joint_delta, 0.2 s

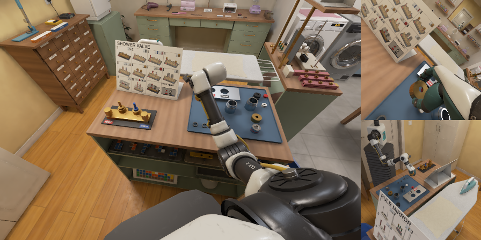R joints 28 20 98 8 -90 19, 546 -374 139, 0 0 -100, 94 -34 0, 43, tips 15 18 124, 24 76 125, 6 76 125, -10 42 56, -22 42 51. Torso joints 405. Base. Head -25 50. Camera 66 -37 643, 57 -27 -77, -42 -91 0

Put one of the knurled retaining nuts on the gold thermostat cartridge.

R510502504503485498485t502530491i498483496m500484495r500500500l500500500 B500500500 E500500
